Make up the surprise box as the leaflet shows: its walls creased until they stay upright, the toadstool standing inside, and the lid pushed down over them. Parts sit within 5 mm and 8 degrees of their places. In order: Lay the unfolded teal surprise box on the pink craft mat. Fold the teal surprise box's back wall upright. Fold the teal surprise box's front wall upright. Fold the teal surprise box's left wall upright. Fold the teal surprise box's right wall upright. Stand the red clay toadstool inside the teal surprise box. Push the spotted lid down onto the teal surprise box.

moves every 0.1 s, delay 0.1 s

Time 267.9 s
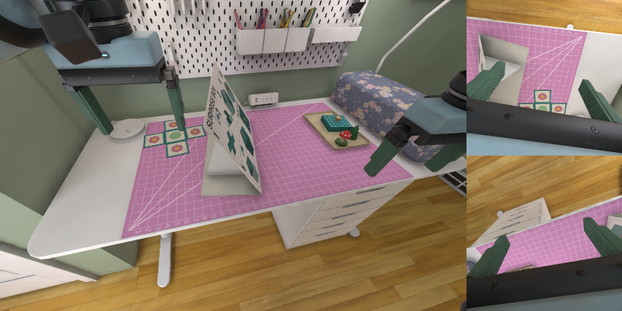C545 R578563296501600500400501492110e636542259 L465546305500600499400500491110e402525276

hold
L497507507501499500500e496497497
L491517517503498501500e491496494
L484527527504497501500e488492491
L479533535505496501500e487496491
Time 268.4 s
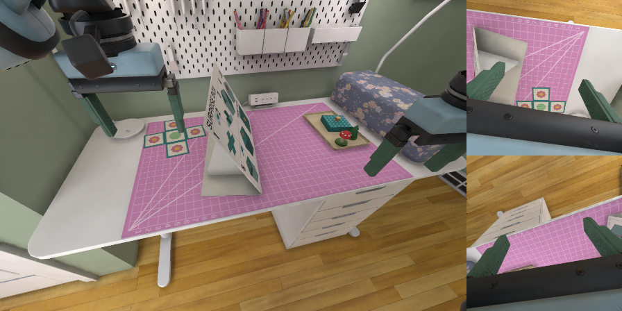C545 R578563296501600500400501492110e636542259 L462552310499600502401499489110e400525275

L477536539506496501500e489507495
L480538540506496501500e495515501
L482539542506495501500
L484539543506495501500
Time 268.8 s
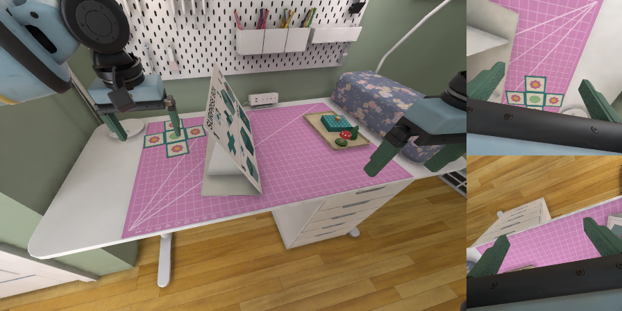C545 R578563296501600500400501492110e636542259 L453568327497599510401499483110e396526273

L485540543506496501500
L487541543507496501500
L489540543507496501500
L490539543506496501500
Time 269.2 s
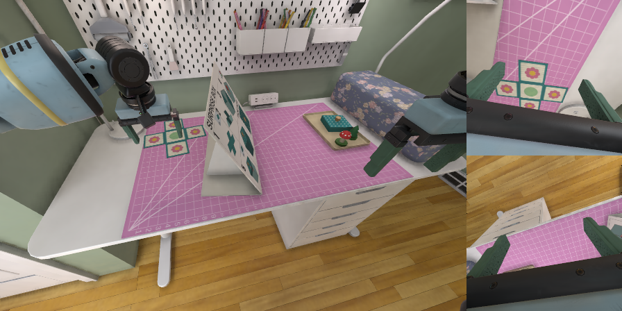C545 R578563296501600500400501492110e636542259 L447585346495598518403499476110e399536277

L493538544506495501500
L495539544507495502500
L497535537506496502500
L498527528504497501500
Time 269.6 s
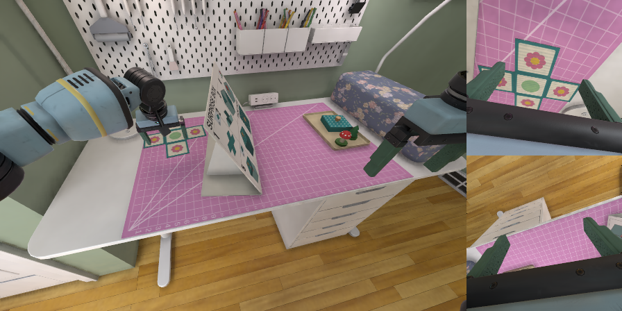C545 R578563296501600500400501492110e636542259 L444602365491596526405499470110e409545282

L499516517503499500500
hold
L501501502
hold
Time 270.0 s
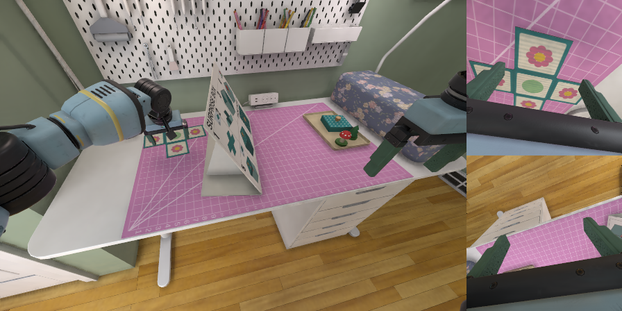C545 R578563296501600500400501492110e636542259 L443608371491595528405500468110e417550285

hold
L505507498
L510517496500500500493
L510523496
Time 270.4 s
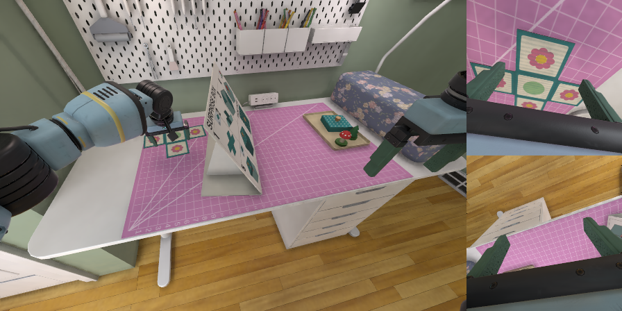C545 R578563296501600500400501492110e636542259 L445610370491595529405500468109e417550285

L505522498500500500496
L501518500e503506500
L500513500
L501507500
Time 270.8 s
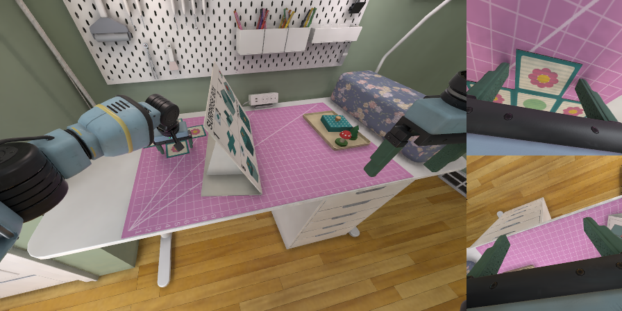C545 R578563296501600500400501492110e636542259 L447618370491595529405500468099e419554285

hold
hold
L501503500500500500485
hold
hold
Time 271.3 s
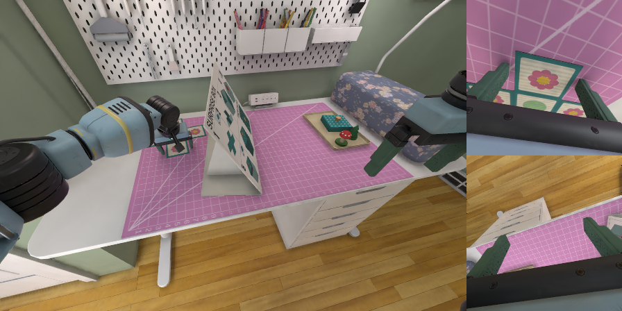C545 R578563296501600500400501492110e636542259 L447619370491595529405500468093e419555285

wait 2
L500498500500500500496
L499495500
L499495501
L500497500
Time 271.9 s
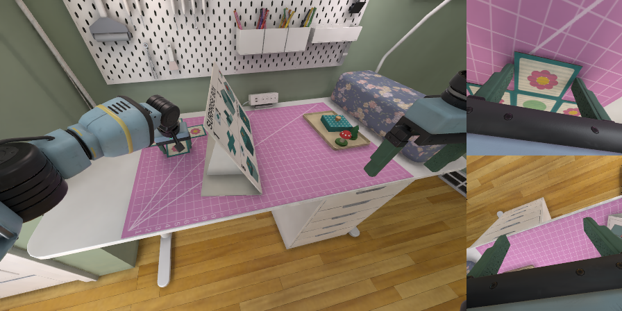C545 R578563296501600500400501492110e636542259 L447618370490595529405500468087e419554285

hold
hold
L500496497
L499491494
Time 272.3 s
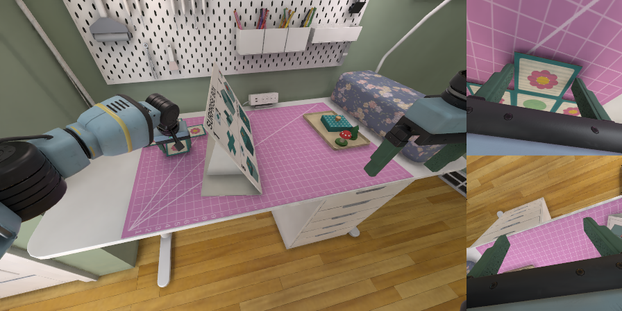C545 R578563296501600500400501492110e636542259 L447617370490595529405500468087e419554285

L498488489
L498488483
L497488477
L497487474
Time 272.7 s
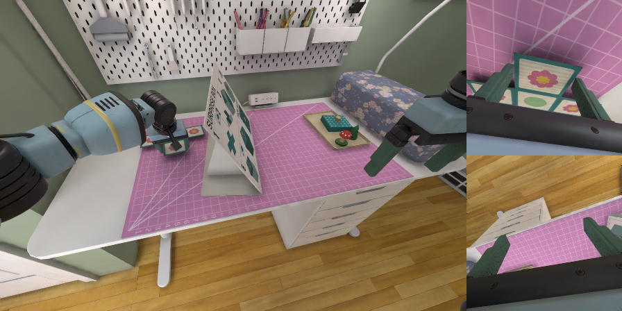C545 R578563296501600500400501492110e636542259 L446613365490595530405500468087e412552283

L497488476e478490491
L499490481
L500495490
L500499497
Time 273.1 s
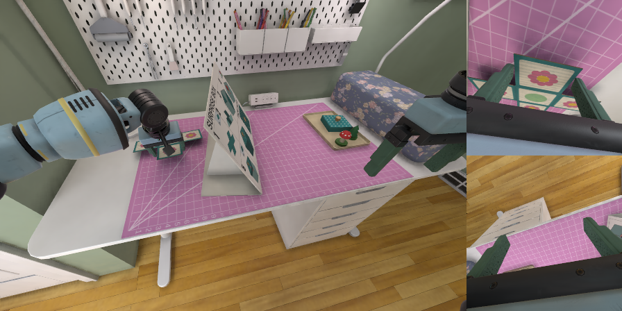C545 R578563296501600500400501492110e636542259 L445608355490595530405500468087e402548279

hold
hold
L499501492499501499500
L498504482498501499500
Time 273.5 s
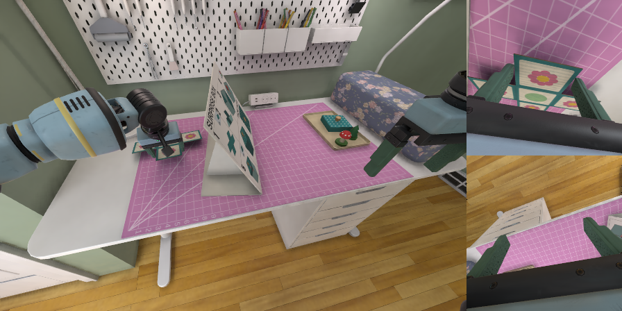C545 R578563296501600500400501492110e636542259 L445607354491595529405500468087e401548278

L496507469498502499500
L495508459497502499500
L495509456497502499500e474500482
L497509458496502499500
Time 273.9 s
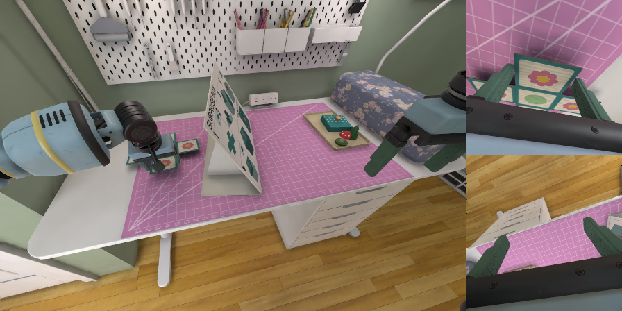C545 R578563296501600500400501492110e636542259 L443610339493596526404501471087e392550273

L498509458496503499500
L498509456496503499500
L499509456496502500500
L500509456496502500500e485501485
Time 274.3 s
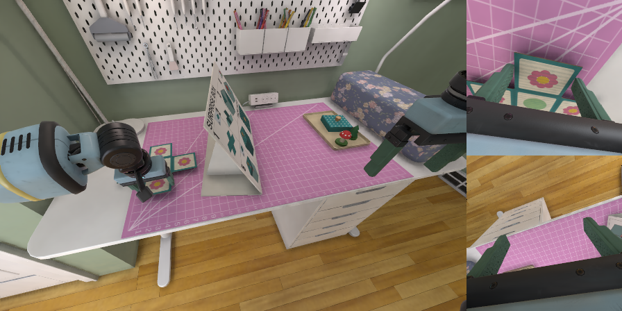C545 R578563296501600500400501492110e636542259 L442614320495597522403501475087e383550265

L501508456496502499500e486500485
L501506456497503499500e486501484
L503505456496503499500e487503485
L504504456496502499500e491503488
